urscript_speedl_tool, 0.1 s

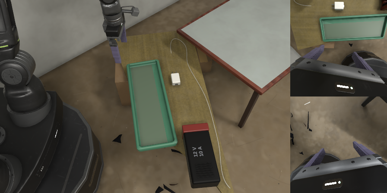R -198 775 14, 0 100 0, -14 0 -99, 110. L -161 700 733, 0 100 0, -14 0 -99, 110. Camera 1186, -7 82 57, 100 9 0

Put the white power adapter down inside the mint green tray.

speedl(in_tool([-0.007, -0.004, 0.085, 0.00, 0.00, 0.00]), a=5) # right
rq_move(0) # right
speedl(in_tool([-0.002, -0.004, 0.090, 0.00, 0.00, 0.00]), a=5) # left
rq_move(0) # left
